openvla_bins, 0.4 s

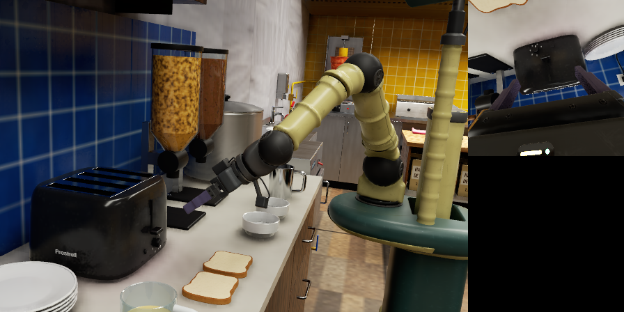R -81 103 1081, -77 54 33, -28 18 -94, 110. Camera 500, 6 -98 -20

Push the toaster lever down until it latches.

done
